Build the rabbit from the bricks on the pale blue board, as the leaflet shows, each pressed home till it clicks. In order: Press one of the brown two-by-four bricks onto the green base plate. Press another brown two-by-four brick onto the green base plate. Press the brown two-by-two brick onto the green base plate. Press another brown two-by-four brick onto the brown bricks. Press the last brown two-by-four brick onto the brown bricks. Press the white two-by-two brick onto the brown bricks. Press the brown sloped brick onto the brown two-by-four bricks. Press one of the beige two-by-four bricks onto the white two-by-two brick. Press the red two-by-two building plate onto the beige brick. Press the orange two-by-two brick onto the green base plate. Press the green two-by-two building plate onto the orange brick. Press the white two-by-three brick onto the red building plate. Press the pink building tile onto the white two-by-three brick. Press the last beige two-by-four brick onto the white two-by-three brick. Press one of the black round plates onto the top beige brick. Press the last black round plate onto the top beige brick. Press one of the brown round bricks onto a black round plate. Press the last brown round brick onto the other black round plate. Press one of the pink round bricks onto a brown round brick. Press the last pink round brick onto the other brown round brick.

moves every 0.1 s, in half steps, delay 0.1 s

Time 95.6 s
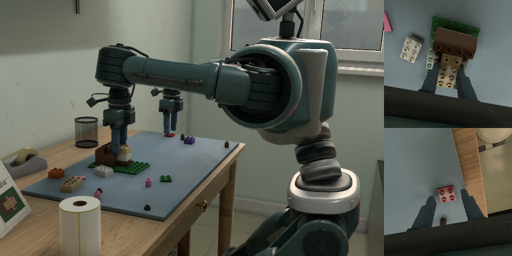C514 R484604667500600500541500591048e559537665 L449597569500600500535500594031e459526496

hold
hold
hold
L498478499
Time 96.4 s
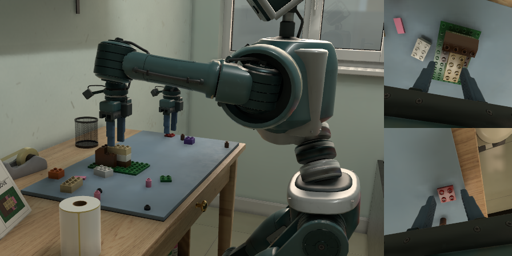C514 R485604667500600500541500591048e559537665 L446590566500600500534500594048e459523493

L435500428500492500500
L426514439500494500500e499506463
Re497492500 L416524451500494500500
L412530463
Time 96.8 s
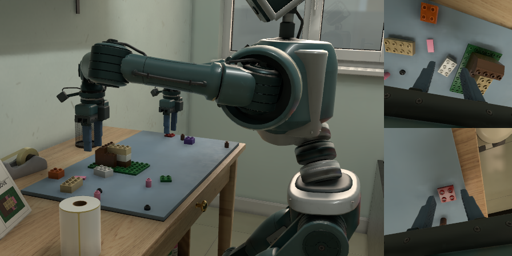C514 R485604667500600500541500591048e559537665 L430591551500600500529500596048e458523481

L411534471500498500500
L418546478499498502500
L430556485499498502500
L459556491
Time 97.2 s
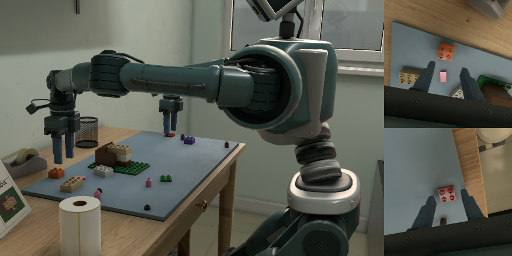C514 R484604667500600500541500591048e559536665 L412599544500600500526500596048e457529484

L484546498
L499526502
hold
hold
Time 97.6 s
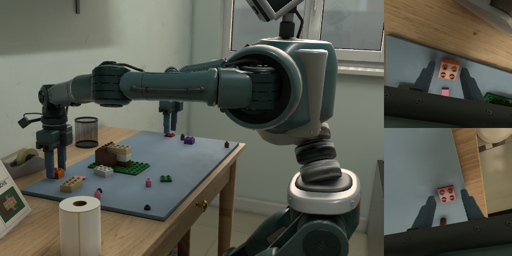C514 R484604667500600500541500591048e559536665 L408607544500600500526500596048e458535488

hold
R498506499
R498512499500498497500
R497516498
R497518498
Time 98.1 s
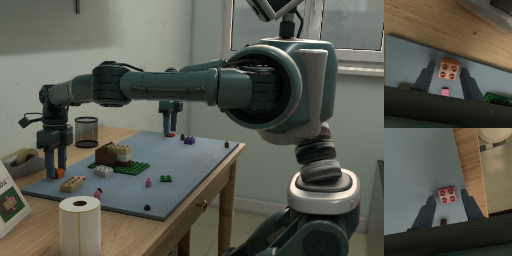C514 R484605666501600500540500591048e558536665 L409607544500600500526500596048e458535488

R498516499
R500512500
hold
hold
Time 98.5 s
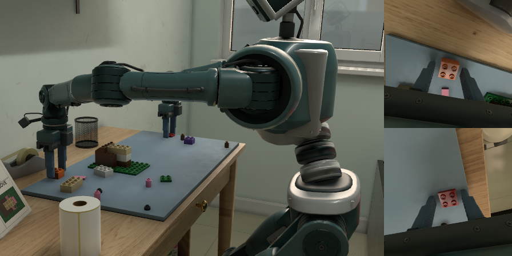C514 R484608666501600500540500592048e557537664 L409607544500600500526500596048e458535488

R500504500500500500460
R500504500500500500460
R500504500500500500460
R500504500500500500467
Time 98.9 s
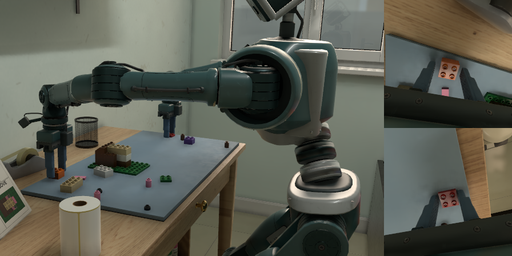C514 R484608666501600500540500592033e557537664 L409607544500600500526500596048e458535488

hold
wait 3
R501484498
R502464494
R496446479
